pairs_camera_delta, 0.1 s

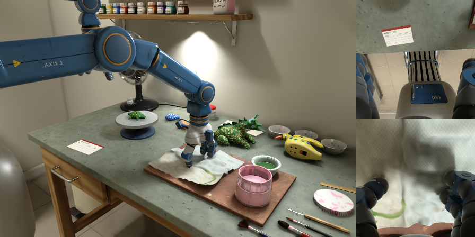R 67 121 893, 1 93 38, 67 -29 68, 68, tips 0 -46 116, 15 45 118, -15 45 118. L -277 -158 923, 1 93 37, 78 23 -59, 115, tips 0 72 116, 15 -71 117, -15 -71 117. Camera 491, -1 -93 -37

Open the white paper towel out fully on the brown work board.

R: position x=+0 y=+10 z=+4 rotation rx=+0.1 ry=+0.0 rz=-0.1 grip=-1 thumb thumb_x=+0 thumb_y=+0 thumb_z=+0 index index_x=+0 index_y=+0 index_z=+0 middle middle_x=+0 middle_y=+0 middle_z=+0 | L: position x=+0 y=+0 z=+0
